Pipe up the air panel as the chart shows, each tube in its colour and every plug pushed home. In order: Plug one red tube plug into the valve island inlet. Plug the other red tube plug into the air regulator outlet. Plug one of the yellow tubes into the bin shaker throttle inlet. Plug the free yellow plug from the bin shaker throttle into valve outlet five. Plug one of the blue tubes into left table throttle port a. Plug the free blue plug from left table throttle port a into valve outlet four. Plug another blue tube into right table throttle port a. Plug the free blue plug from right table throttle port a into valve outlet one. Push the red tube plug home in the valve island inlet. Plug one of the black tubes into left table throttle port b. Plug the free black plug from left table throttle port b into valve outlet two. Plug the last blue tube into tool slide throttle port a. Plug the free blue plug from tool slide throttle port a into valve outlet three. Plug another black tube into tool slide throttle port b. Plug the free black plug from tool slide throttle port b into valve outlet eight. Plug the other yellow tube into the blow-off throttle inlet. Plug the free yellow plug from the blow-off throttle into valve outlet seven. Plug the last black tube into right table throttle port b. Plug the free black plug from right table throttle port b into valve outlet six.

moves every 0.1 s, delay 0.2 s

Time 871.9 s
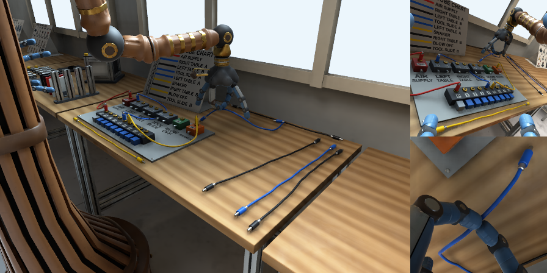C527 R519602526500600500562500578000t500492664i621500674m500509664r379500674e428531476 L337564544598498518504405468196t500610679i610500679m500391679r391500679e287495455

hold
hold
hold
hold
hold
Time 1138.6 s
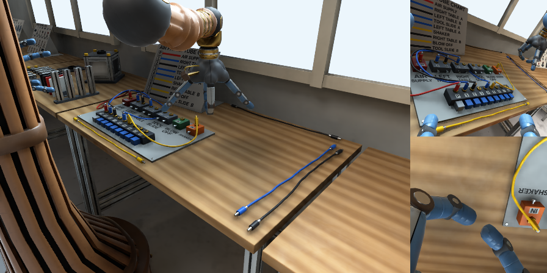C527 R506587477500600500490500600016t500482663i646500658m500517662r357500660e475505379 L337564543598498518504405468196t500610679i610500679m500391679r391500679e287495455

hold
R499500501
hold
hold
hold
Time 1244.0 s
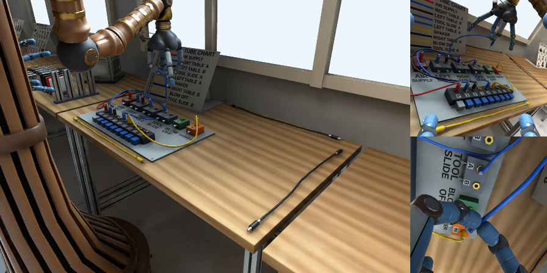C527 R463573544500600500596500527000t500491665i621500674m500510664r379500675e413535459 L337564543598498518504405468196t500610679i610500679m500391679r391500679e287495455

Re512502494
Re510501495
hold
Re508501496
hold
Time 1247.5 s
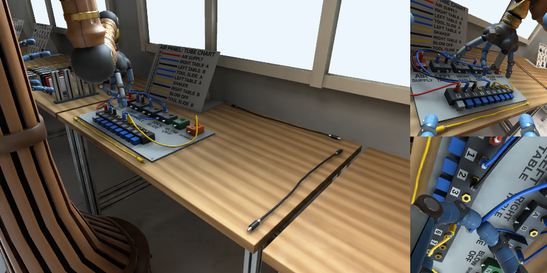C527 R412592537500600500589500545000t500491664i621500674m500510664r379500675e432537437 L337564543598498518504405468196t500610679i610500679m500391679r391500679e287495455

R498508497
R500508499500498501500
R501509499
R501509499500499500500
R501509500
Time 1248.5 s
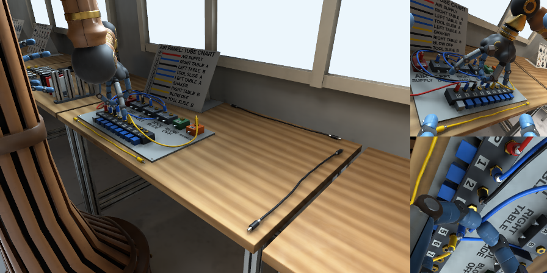C527 R410600534499600500587500550000t500491664i621500674m500510664r379500675e433537434 L337564543598498518504405468196t500610679i610500679m500391679r391500679e287495455

hold
hold
hold
hold
hold
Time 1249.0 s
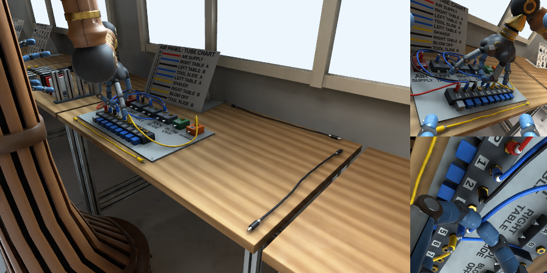C527 R410600535499600500587500550000t500491664i621500674m500510664r379500675e434537434 L337564543598498518504405468196t500610679i610500679m500391679r391500679e287495455

hold
hold
hold
hold
hold
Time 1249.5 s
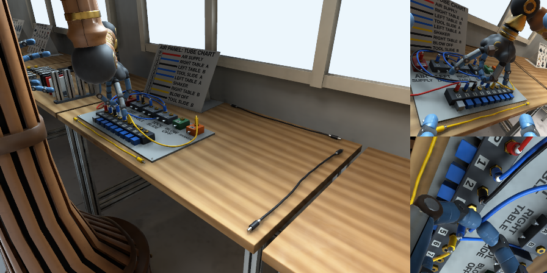C527 R410600535499600500587500550000t500491664i621500674m500510664r379500675e434537434 L337564543598498518504405468196t500610679i610500679m500391679r391500679e287495455

hold
hold
hold
hold
hold
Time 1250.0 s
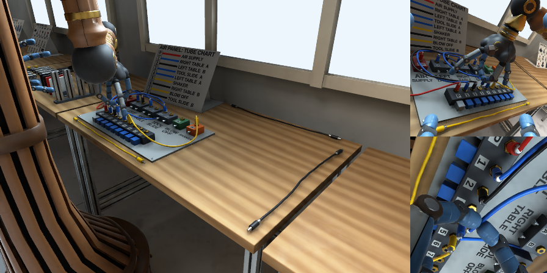C527 R410600535499600500587500550000t500491664i621500674m500510664r379500675e434537434 L337564543598498518504405468196t500610679i610500679m500391679r391500679e287495455

hold
hold
hold
hold
hold
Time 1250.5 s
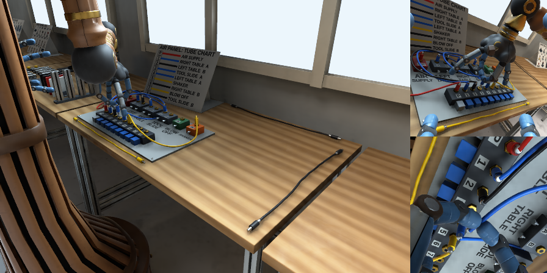C527 R410600535499600500587500550000t500491664i621500674m500510664r379500675e434537434 L337564543598498518504405468196t500610679i610500679m500391679r391500679e287495455

hold
hold
hold
hold
hold
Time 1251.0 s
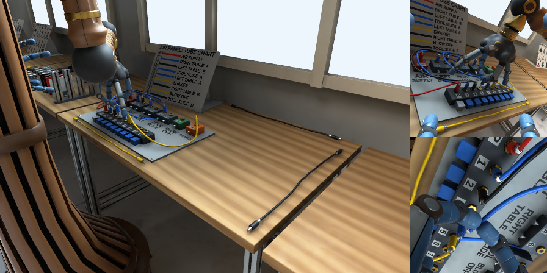C527 R410600535499600500587500550000t500491664i621500674m500510664r379500675e434537434 L337564543598498518504405468196t500610679i610500679m500391679r391500679e287495455

hold
hold
hold
hold
hold
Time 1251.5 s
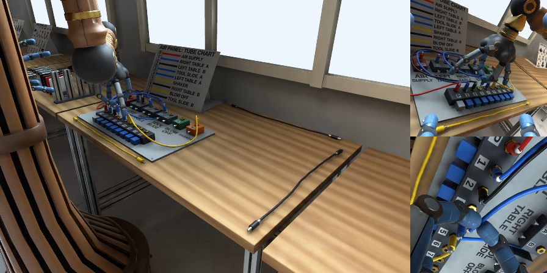C527 R410600535499600500587500550000t500491664i621500674m500510664r379500675e434537434 L337564543598498518504405468196t500610679i610500679m500391679r391500679e287495455

hold
hold
hold
hold
hold
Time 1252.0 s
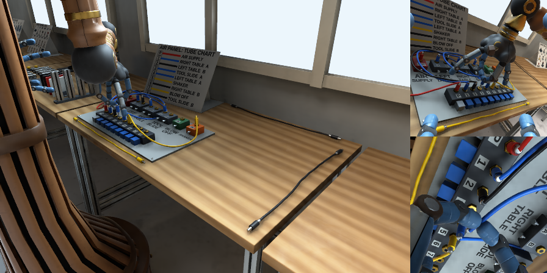C527 R410600535499600500587500550000t500491664i621500674m500510664r379500675e434537434 L337564543598498518504405468196t500610679i610500679m500391679r391500679e287495455

hold
hold
hold
hold
hold
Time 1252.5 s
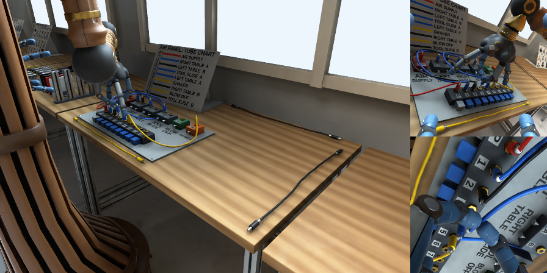C527 R410600535499600500587500550000t500491664i621500674m500510664r379500675e434537434 L337564543598498518504405468196t500610679i610500679m500391679r391500679e287495455

hold
R501500499
R501501499
R502502499
R502502499
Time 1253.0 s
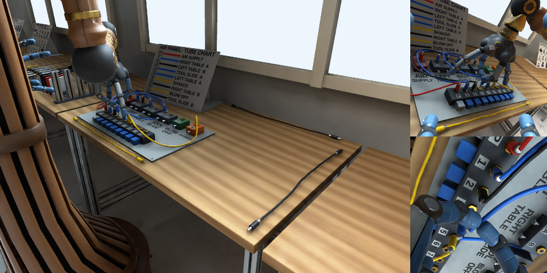C527 R410600534499600500587500550000t500491664i621500674m500510664r379500675e434537434 L337564543598498518504405468196t500610679i610500679m500391679r391500679e287495455

R502502499
R502503498
hold
R502501499
hold
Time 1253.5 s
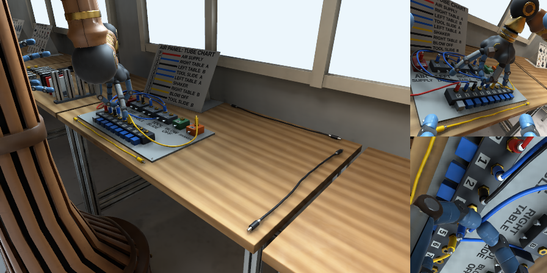C527 R411602534499600500587500550000t500491664i621500674m500510664r379500675e434537433 L337564543598498518504405468196t500610679i610500679m500391679r391500679e287495455

hold
hold
hold
hold
hold
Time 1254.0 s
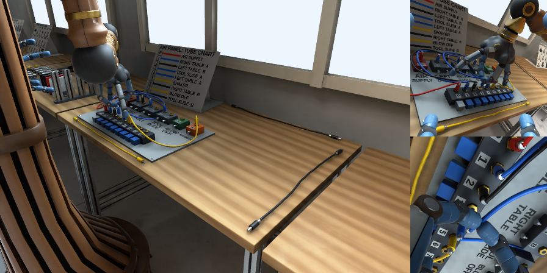C527 R411602534499600500587500550000t500491664i621500674m500510664r379500675e434537433 L337564543598498518504405468196t500610679i610500679m500391679r391500679e287495455

hold
hold
hold
hold
hold
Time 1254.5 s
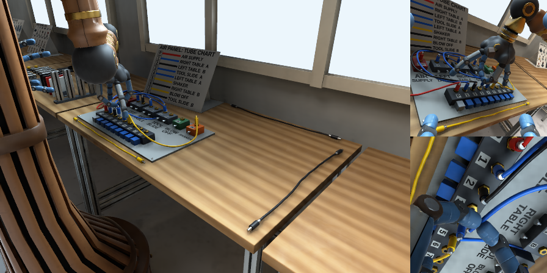C527 R411602534499600500587500550000t500491664i621500674m500510664r379500675e434537433 L337564543598498518504405468196t500610679i610500679m500391679r391500679e287495455

hold
hold
hold
hold
hold
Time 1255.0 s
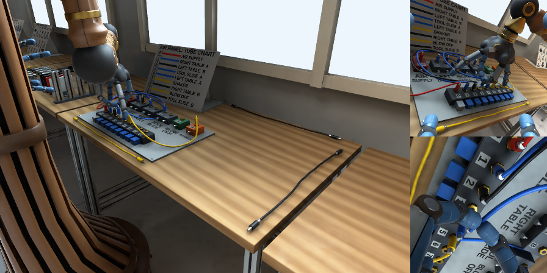C527 R411602534499600500587500550000t500491664i621500674m500510664r379500675e434537433 L337564543598498518504405468196t500610679i610500679m500391679r391500679e287495455

hold
hold
hold
hold
hold
